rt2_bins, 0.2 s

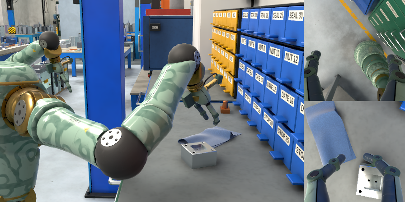R 353 -395 86, 51 -4 -86, -24 -97 -9, 23, tips 0 -17 96, 0 17 96. L 299 220 73, 25 5 -97, 1 -100 -5, 83, tips 0 50 96, 0 -49 97. Camera -250 -854 324, 65 72 -25, 74 -67 0

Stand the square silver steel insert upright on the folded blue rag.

0 93 128 131 118 128 111 186 128 128 128 128 128 128 128 128 128 128 128 128 0 128 128 128 128 128 128
